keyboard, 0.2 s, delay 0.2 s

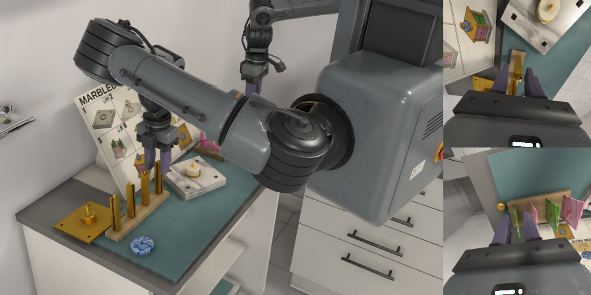R 137 664 1358, 0 100 0, -49 0 -87, 28. L -124 710 1021, 0 100 0, 88 0 -47, 35. Camera 824, 3 53 85, 100 -6 0

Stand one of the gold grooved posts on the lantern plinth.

L> x35
